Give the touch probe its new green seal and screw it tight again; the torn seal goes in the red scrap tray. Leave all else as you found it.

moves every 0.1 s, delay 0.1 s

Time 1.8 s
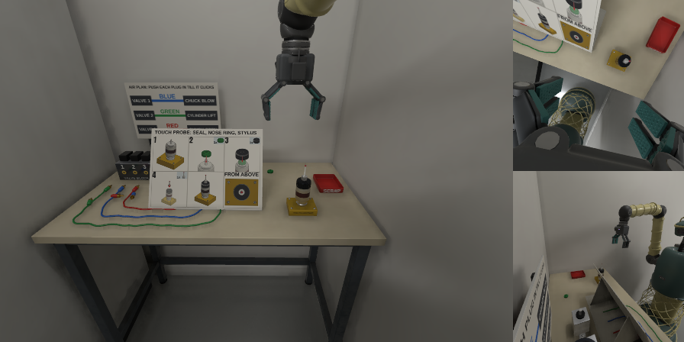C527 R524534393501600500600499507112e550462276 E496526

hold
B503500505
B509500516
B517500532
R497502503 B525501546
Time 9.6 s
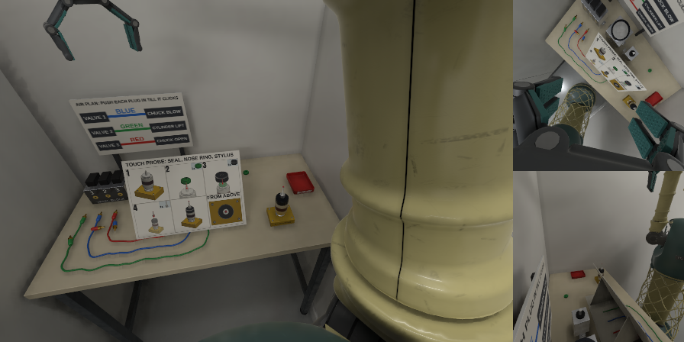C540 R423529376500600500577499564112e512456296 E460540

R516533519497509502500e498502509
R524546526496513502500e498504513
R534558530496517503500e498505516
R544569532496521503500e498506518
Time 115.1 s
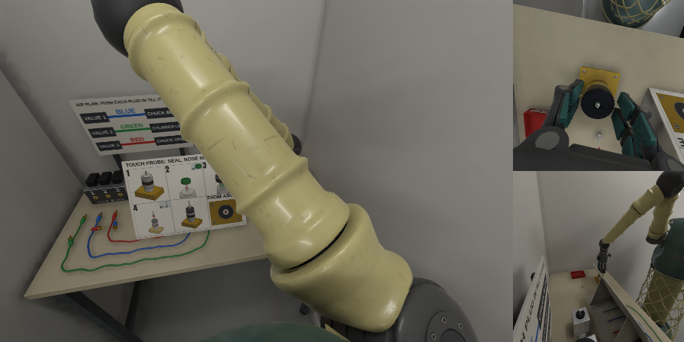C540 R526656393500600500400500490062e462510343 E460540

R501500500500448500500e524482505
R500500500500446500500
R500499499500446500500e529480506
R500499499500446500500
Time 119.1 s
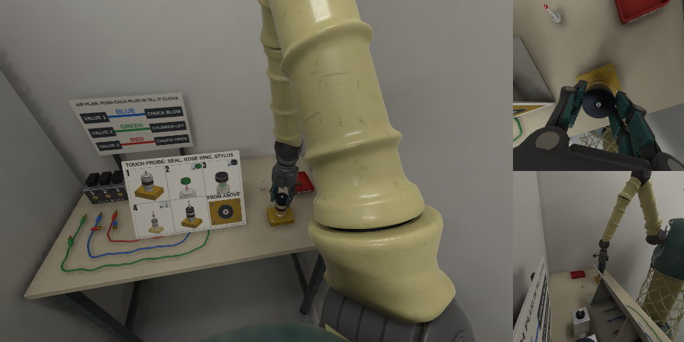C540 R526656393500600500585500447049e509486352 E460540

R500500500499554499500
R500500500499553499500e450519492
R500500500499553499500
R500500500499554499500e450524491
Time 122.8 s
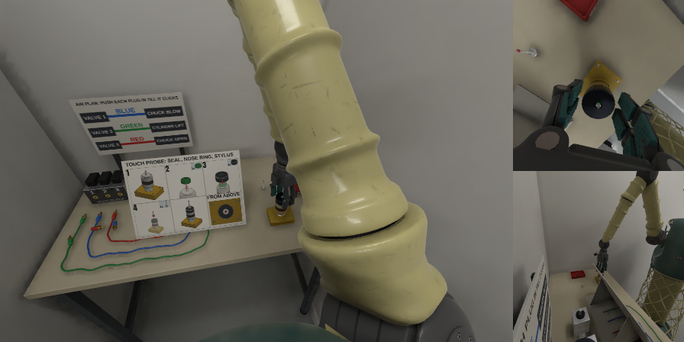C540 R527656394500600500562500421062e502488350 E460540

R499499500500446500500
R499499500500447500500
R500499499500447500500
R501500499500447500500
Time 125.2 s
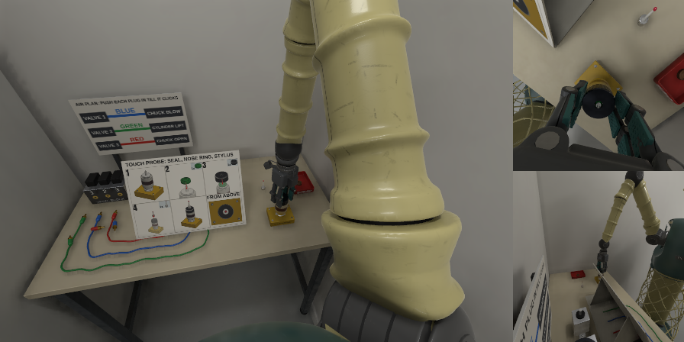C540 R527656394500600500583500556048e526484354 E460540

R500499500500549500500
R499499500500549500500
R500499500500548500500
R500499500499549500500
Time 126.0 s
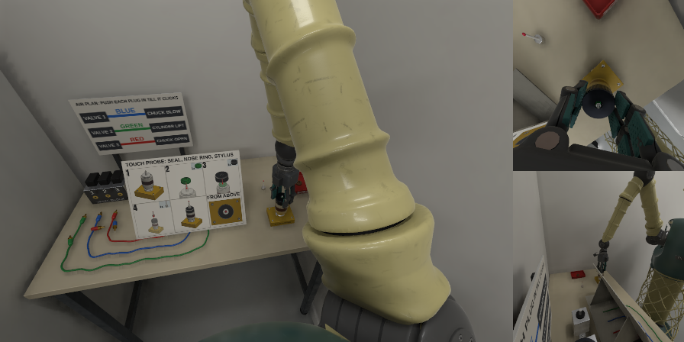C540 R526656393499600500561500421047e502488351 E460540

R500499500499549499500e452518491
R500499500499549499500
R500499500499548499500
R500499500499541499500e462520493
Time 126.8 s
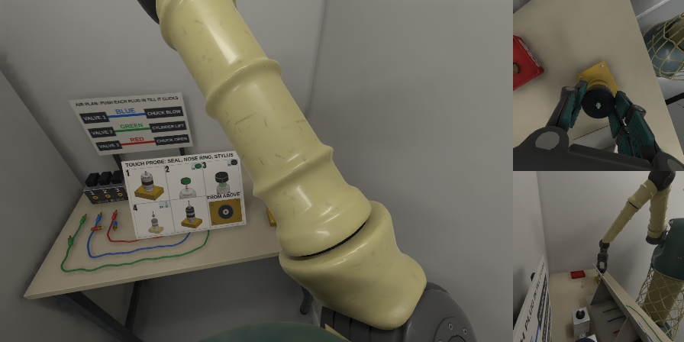C540 R526656393500600501440501420047e474501346 E460540

R500499499499529500500
R500499499499530501500e485512497
R500500499500531501490
R500500498500521500490
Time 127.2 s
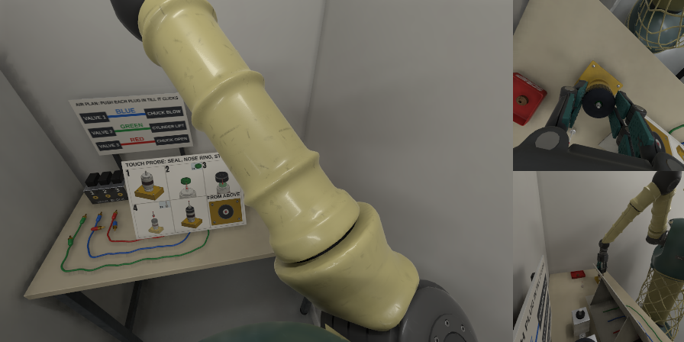C540 R526656394500600500413500450049e466506344 E460540

R500500499500509500490
hold
hold
hold
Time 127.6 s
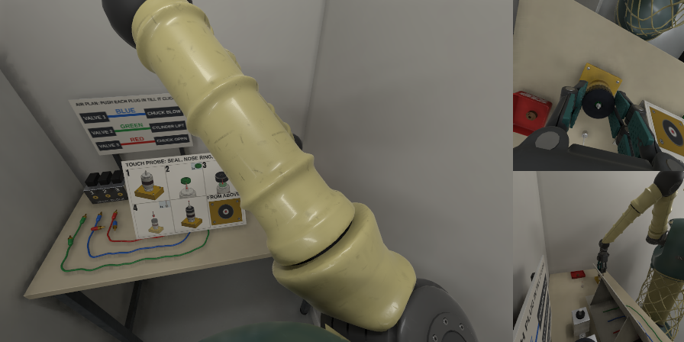C540 R526656393500600500406500466047e465507344 E460540

hold
R500500500500508500500
R500500500500515500500
R500500500500517500500
R500500499500517500500
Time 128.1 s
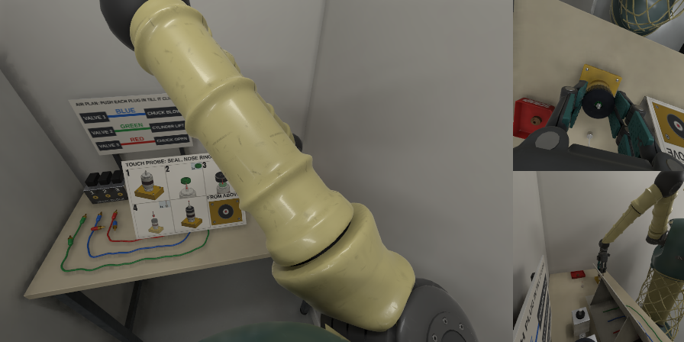C540 R526656394500600500402500478048e464508344 E460540

R500500499500512500500
hold
hold
R500500500500505500516
hold
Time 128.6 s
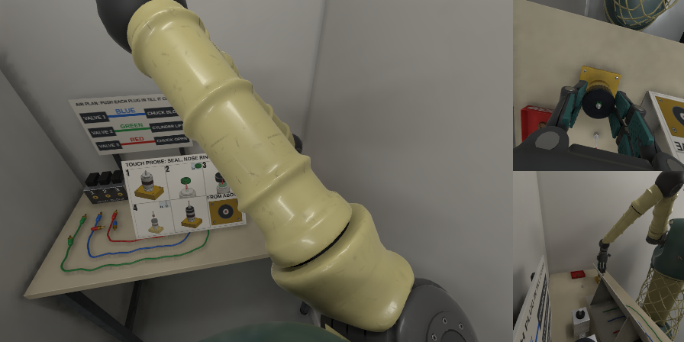C540 R526656393500600500401500487048e463509343 E460540

R500499500
Re496503498
hold
hold
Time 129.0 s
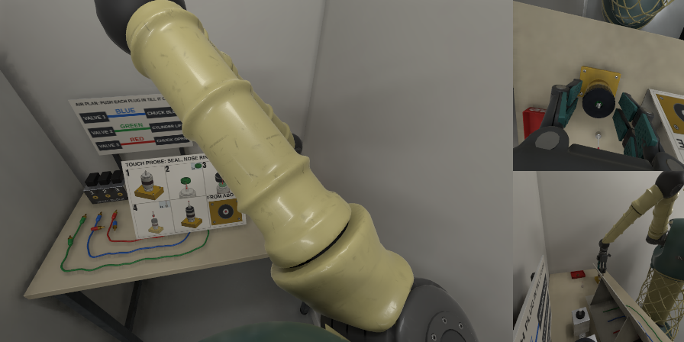C540 R527656394500600500400500491064e462509343 E460540

R499498499500500500500
R500490499
R500480500500499500500
R498473503500496500500
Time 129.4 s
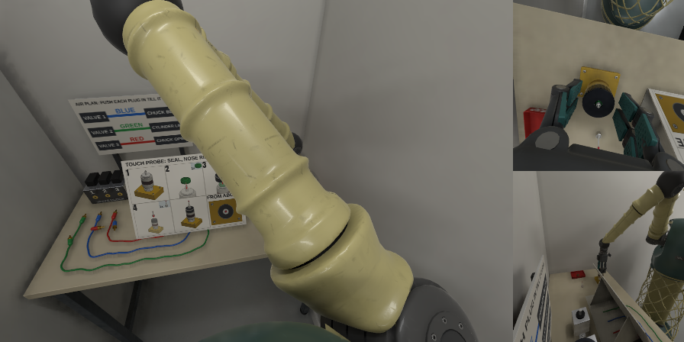C540 R527654393500600500400500491064e461508341 E460540

R496471509500489500469
R491479522500475500500e503491494
R487491534500461500500e509496506
R484498542500452500500
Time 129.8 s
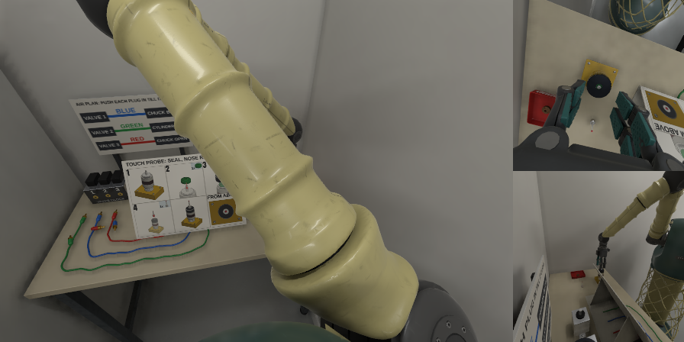C540 R524643399500600500404500471043e462503337 E460540

R483500544500448500500
R483499544501446500500
R483500543501446500500e525498521
R483504542501447500500e525501523
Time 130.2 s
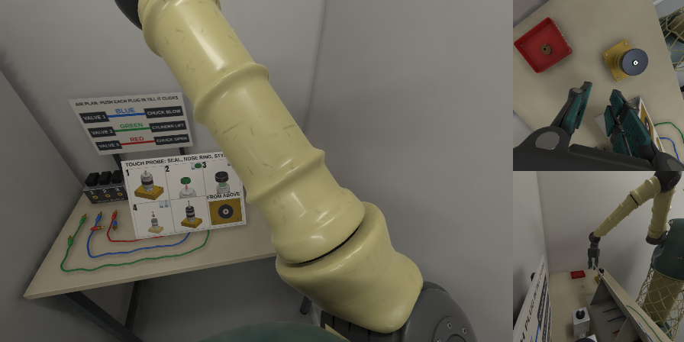C540 R517643417500600499451500413033e471501344 E460540

R484511540501446500500e529504526
R488524530501446501500e533507529
R493535518501448501500e536510532
R497539508501458500500
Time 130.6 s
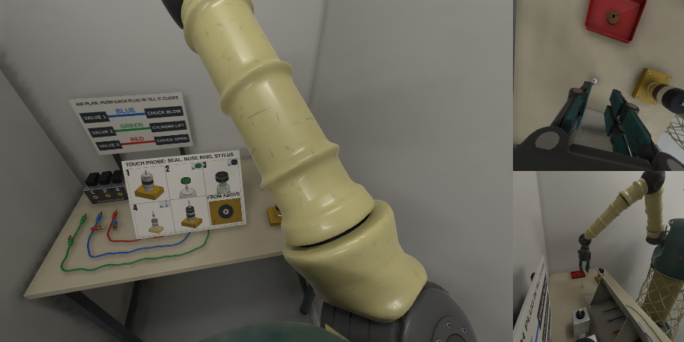C540 R511648434500600499530499405033e483503355 E460540

R498537501501469500500
R499528498501482501500
R500518498501493501500
R500508498
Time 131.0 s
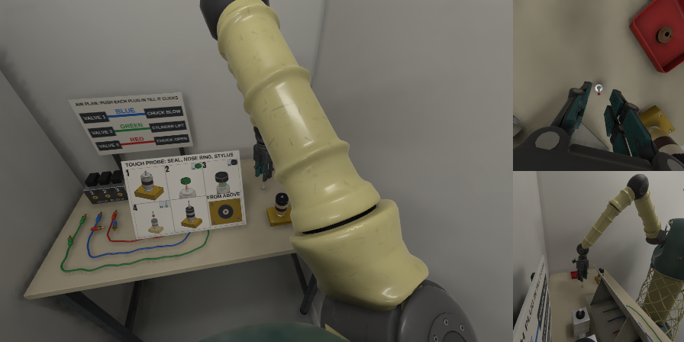C540 R510664436500600500572500430033e493509365 E460540

hold
hold
hold
hold
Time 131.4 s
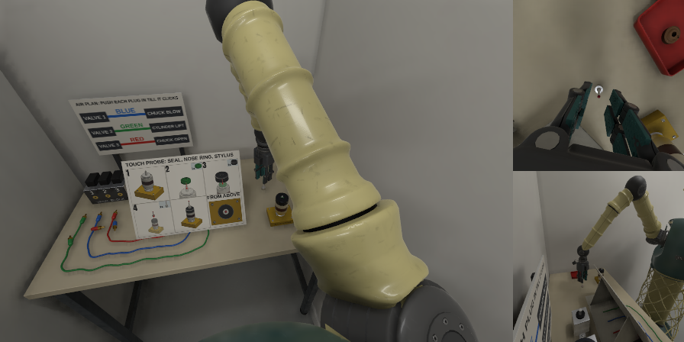C540 R510666436500600500573500431033e494510367 E460540

hold
R500507499
R499515499
R499523499
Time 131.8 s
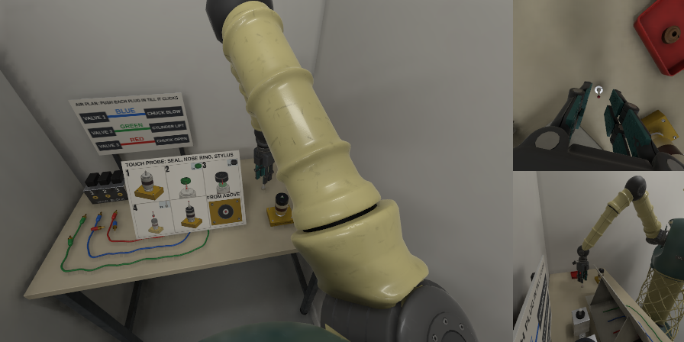C540 R510667436500600500572500431033e494511367 E460540

R500526500
R500523500
R500517500500500500500
R500511499
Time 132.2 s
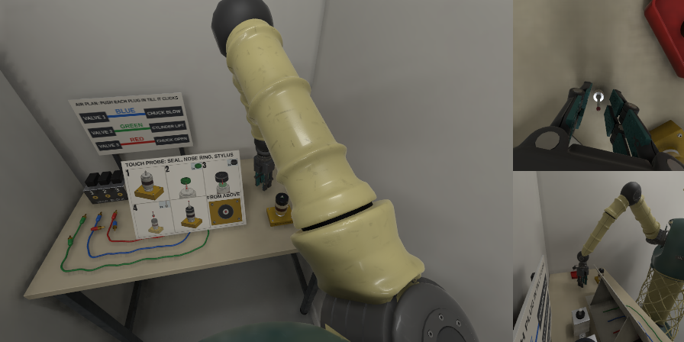C540 R510678435500600500572500431033e495518372 E460540

R500507499
R499503499
hold
hold
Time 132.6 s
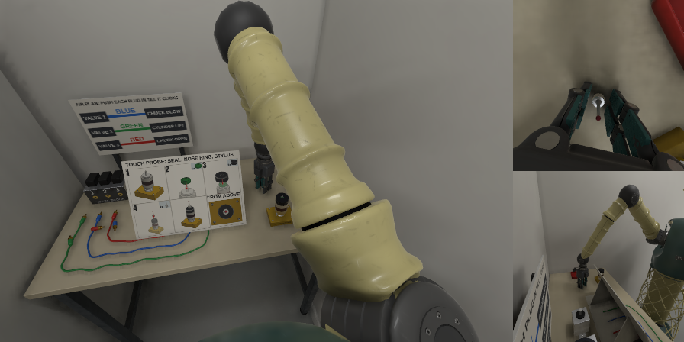C540 R510682435500600500572500431033e495521374 E460540

R500499500500500500467
hold
hold
hold
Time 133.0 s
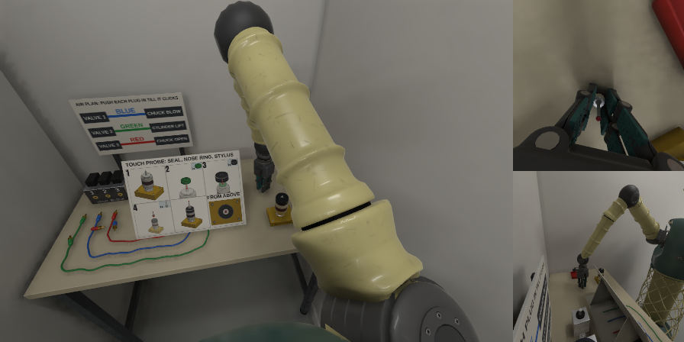C540 R510681435500600500572500431016e495521374 E460540

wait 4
R499499499
hold
hold
hold
R500492499
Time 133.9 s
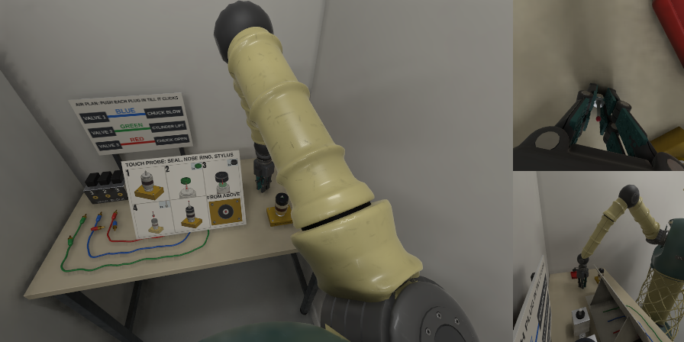C540 R510681435500600500572500431015e495521374 E460540

R500483499500499500500
R500472499500496500500
R500464499500491500500
R499459500500479500500
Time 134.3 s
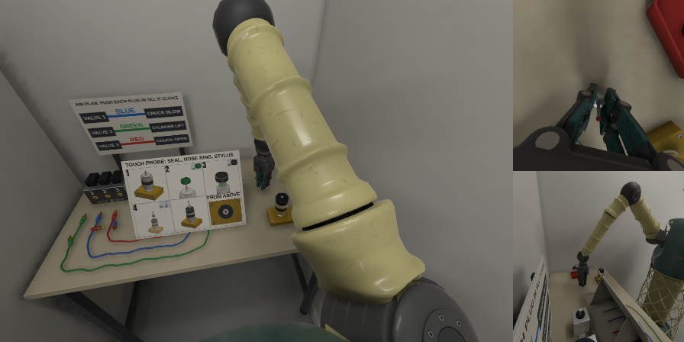C540 R510675435500600500574500433015e495516371 E460540

R500459499500467500500
R501460499500459500500e522469485
R501459497500454500500e527468484
R503462490500452499500e534467484
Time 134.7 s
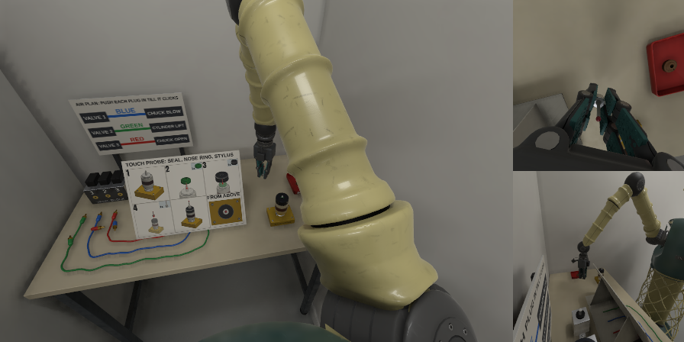C540 R510657435499600500596501472015e503502364 E460540

R507466482500451499500e539467483
R511476472500451500500e543471483
R514486466500452500500
R514494462500451500500
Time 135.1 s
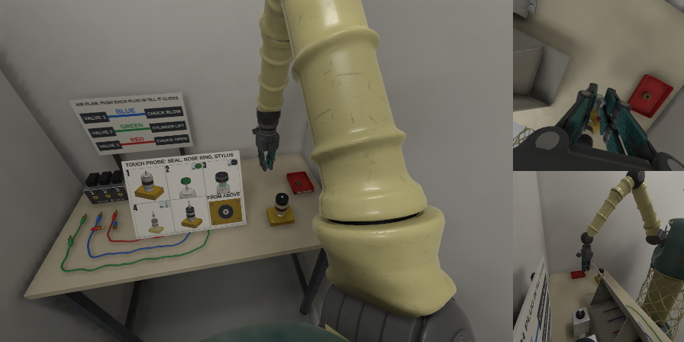C540 R513643428500600500590500544015e520488357 E460540

R514498462500451500500
R515500461499451500500
R515500461499452499500
R515499461500455500500
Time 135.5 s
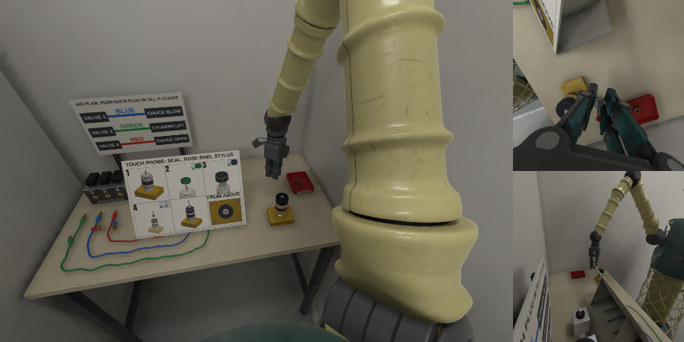C540 R519642412500600500537500593015e540481351 E460540

R514500462500461500500
R511506470500473500500
R508512480500484499500
R503513490
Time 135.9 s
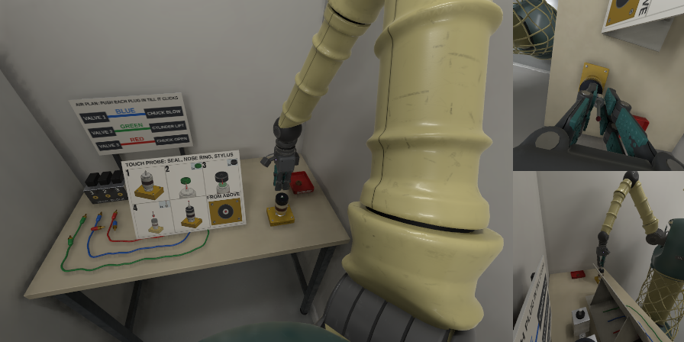C540 R525642397499600501480499598015e552478348 E460540

R500510497499499500500
R500505499
R501501499500500500500
hold
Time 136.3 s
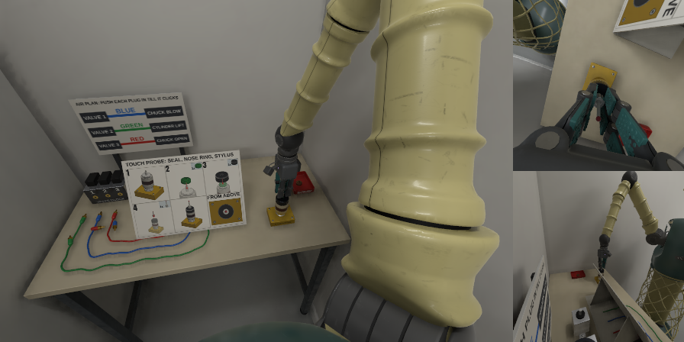C540 R527647393500600499474500597015e552480349 E460540

hold
hold
hold
R500501500
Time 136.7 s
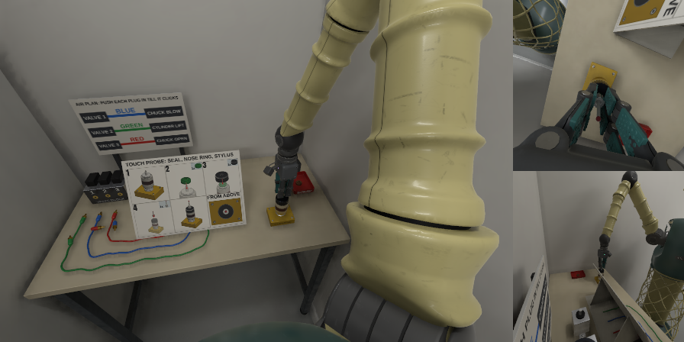C540 R527647394500600500474500597015e552480350 E460540

R499503501
R499503501
R499502500
R500502499
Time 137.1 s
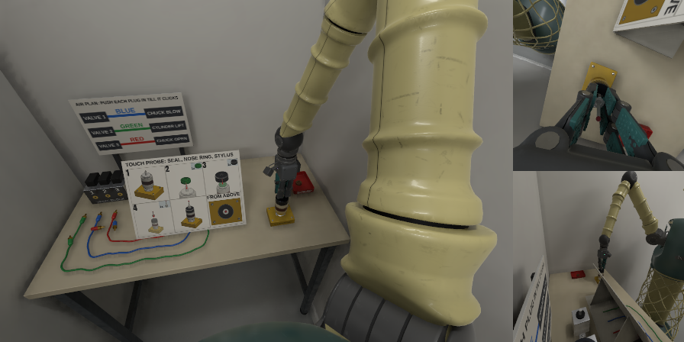C540 R526648394500600500474500597015e552480350 E460540

R500502499
R500503500
R499503500
hold
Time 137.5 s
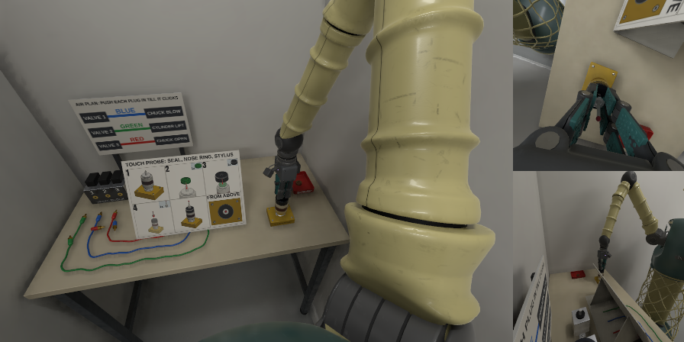C540 R526649394500600500474500597015e551481351 E460540

hold
R500502500500522500500
R500502500500544500500
R499502500500552500500
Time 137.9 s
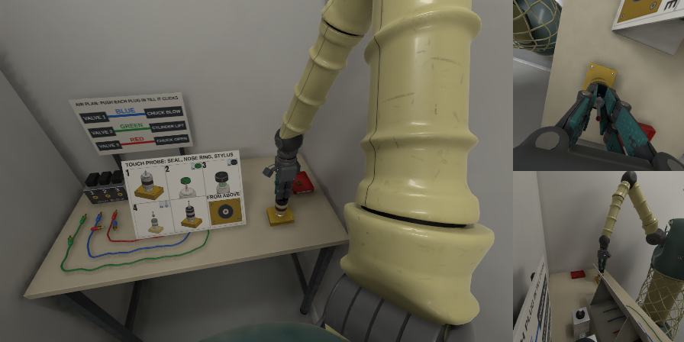C540 R526649394500600500486500599015e548481351 E460540

R499502499500553499500
R500502499500553499500
R499502499499553500500
R499502499499552500500
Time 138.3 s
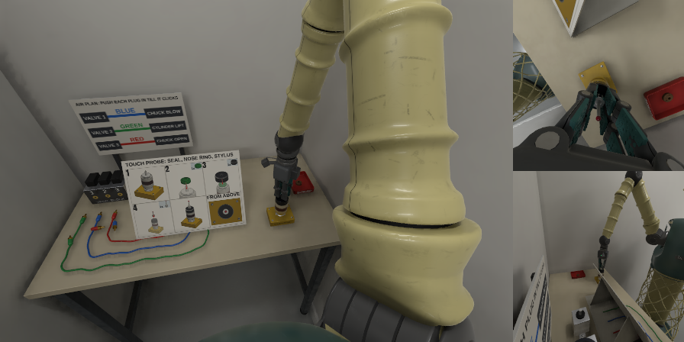C540 R526649394500600500561500580015e536479350 E460540

R500502499499552500500
R499502499499553500500
R499502499499554500500
R499502499499553500500
